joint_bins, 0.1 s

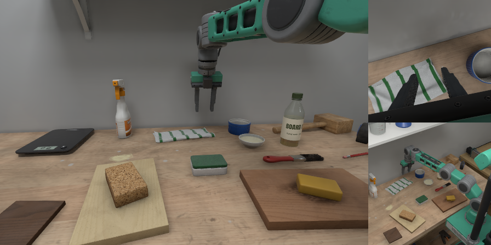R joints -14 54 15 26 14 71 3, 766 135 985, 25 -2 -97, -5 -100 1, 49. Torso joints 529. Camera 47 280 1150, 95 -8 -30, -9 -100 -1

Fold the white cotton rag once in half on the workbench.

130 125 129 128 117 133 131 138 128
